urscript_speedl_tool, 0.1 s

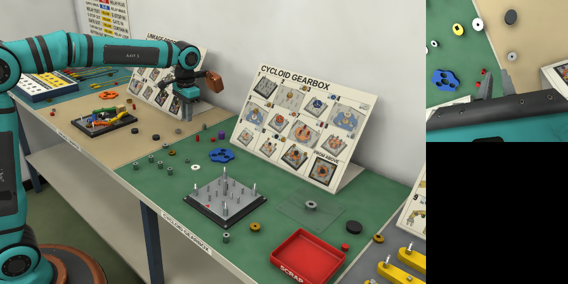R -97 563 1158, -1 100 0, -58 -1 82, 20. Base. Camera 1498, 0 50 87, 100 0 0

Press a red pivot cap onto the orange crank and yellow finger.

speedl(in_tool([-0.084, -0.157, 0.008, 0.00, -0.01, -0.66]), a=5)
rq_move(209)
set_base([0.000, 0.000, 0.00])
